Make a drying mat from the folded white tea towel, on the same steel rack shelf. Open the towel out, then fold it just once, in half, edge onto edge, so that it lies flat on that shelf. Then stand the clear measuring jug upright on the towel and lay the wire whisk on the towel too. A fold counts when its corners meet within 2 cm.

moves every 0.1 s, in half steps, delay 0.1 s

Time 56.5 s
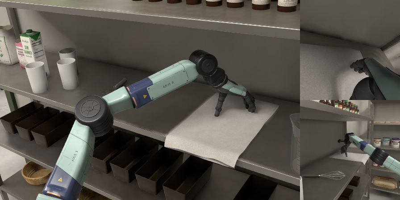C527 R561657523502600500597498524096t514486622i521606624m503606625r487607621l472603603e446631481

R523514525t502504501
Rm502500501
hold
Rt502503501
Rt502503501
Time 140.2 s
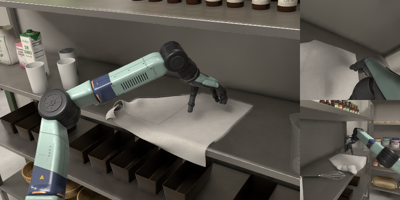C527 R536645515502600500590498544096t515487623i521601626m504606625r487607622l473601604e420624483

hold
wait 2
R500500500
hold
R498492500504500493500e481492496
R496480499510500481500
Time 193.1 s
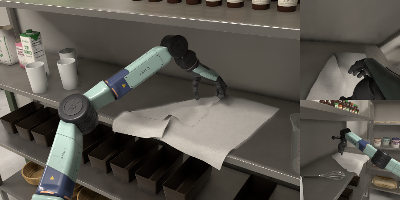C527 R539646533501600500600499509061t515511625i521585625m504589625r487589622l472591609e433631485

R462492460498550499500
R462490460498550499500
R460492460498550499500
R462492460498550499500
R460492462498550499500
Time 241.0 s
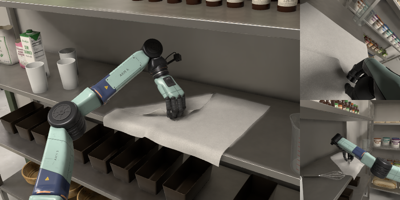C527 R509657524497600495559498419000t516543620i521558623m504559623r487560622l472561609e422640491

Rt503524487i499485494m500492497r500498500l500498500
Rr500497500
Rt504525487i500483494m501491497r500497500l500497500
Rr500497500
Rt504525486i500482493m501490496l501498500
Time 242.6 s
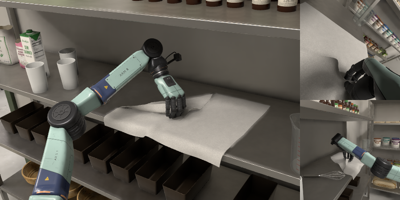C527 R509657523497600495559498419000t519545621i526557625m505555624r487553622l473554609e422639491

hold
Ri495480491
R499496504501498498500i498479491
R496478509503490495500r500499500
R495464514504486493500m500490495
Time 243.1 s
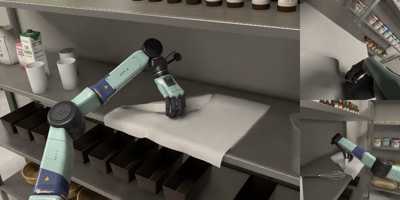C527 R509656524497600496560498420000t518545621i524558625m505555624r487552622l473553609e422639491

R495452515504482491500i496479491
R497458513503486493500t502529483m500490495
R498472509503490495500l500499500
Ri499478490
hold
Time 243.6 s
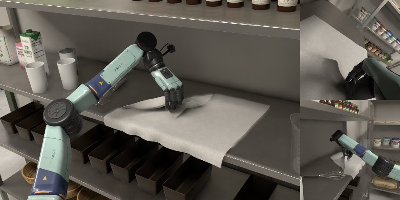C527 R509649526502600498567497425000t516545621i520558625m504554624r487551622l473553609e419636490

Rm501490495r500499500
hold
Rm501490496
Rt502529483
Ri493479491l500499500
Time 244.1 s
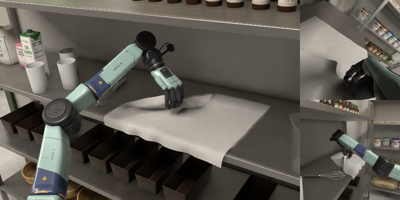C527 R509649526502600498567497426000t519546621i526557625m504553624r487550622l473552609e419636490

hold
Rt501529483i492478491r500499500
Rt501530483i489480491m500490495l500499500
hold
Rt502530482i493477490r500499500l500499500
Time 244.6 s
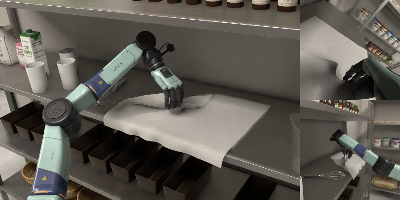C527 R509649526502600498567497426000t519547621i529556626m504551624r487549622l472551609e419636490

Ri489479491r500499500l500499500
Ri491478490
Ri495475488
Rr500499500
hold
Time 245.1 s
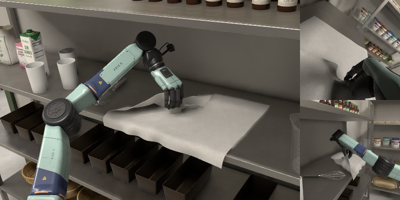C527 R509649526502600498567497426000t517549621i524558627m502551624r487548622l472550609e419636490

hold
hold
hold
hold
hold
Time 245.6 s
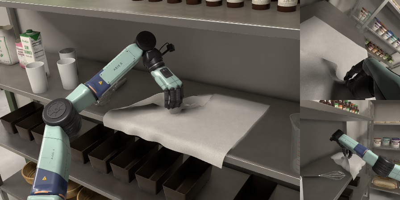C527 R509649526502600498567497426000t517548621i525558627m502551624r487547622l472550609e419636490

hold
hold
hold
hold
hold
hold
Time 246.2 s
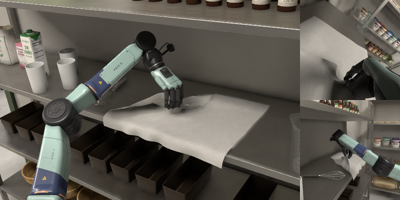C527 R509649526502600498567497426000t517548621i525558627m502551624r487547622l472550609e419636490

hold
R496494519495492495500
R495486538491482488500
R490476562486472483500
R487470575485464479500
R485466584486460477500
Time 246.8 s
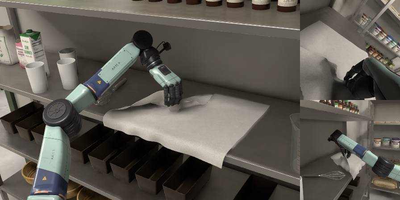C527 R508647530507600495572491431000t517548621i525558627m502551624r487547622l472550609e419637490

R484464588488456476500
R483466592490456476500
R481470595493454479500
R481480595495452481500
R480490597498450484500
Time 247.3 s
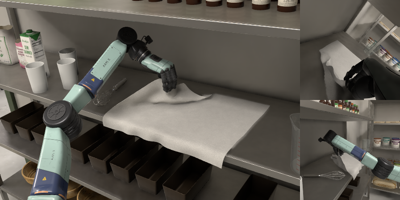C527 R506640547524597491585474455000t517548621i525558626m502551624r487547622l472550609e418639491

R478502598502450489500
R478514598504450493500
R478526598506448499500
R476538598507448503500
R480546595506450507500
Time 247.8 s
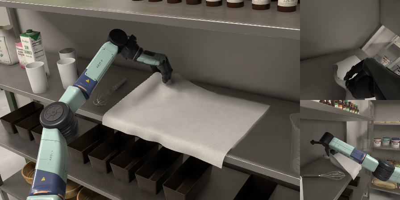C527 R502641567533594501593468485000t517549621i525558626m502551624r487547622l472550609e415640492

R478552589506454509500
R482550578504460509500
R486544561504468507500
R491530541503478505500
hold
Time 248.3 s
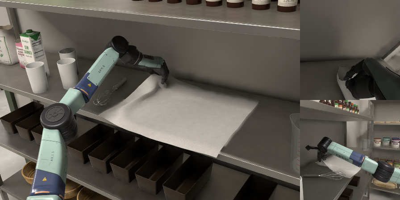C527 R498650584526596512595472513000t517549621i525558626m502551624r487547622l472550609e415642492

hold
hold
hold
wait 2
R497502513500496500500
R492506527500494498500
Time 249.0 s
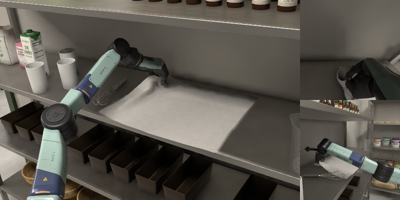C527 R497652587524596515595474517000t517549621i525558626m502551624r487547622l472550609e415642493

R488510538501492496500
R487510540501492496500
R490508529501492496500
R496504517
hold
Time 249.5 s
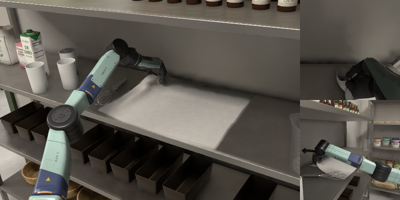C527 R496653592526595516593471521000t517549621i525558626m502551624r487547622l472550609e419644493

hold
hold
hold
R516484482501500504500
R530468460
R546456436499498506500
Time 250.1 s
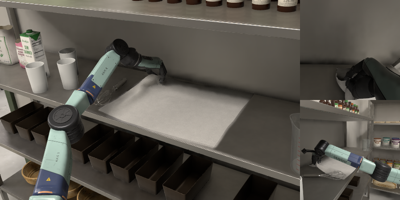C527 R496652592525595517593472522000t517549621i525558626m502551624r487547622l472550609e420644493

R553458420499496504500
R558464406499496502500
R556474400498494500500
R558480398
R560484397498496499500
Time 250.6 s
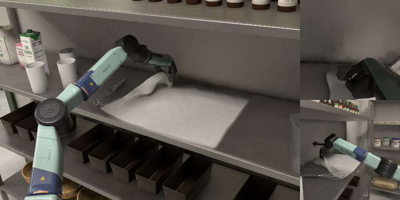C527 R506645576522596517593474525000t517549621i525558626m502551624r487547622l472550609e412635490

R560488399498496499500
R562490399497496497500e486448466
R568492406499494496500e498450467
R577494410499494496500
R586498420499494496500
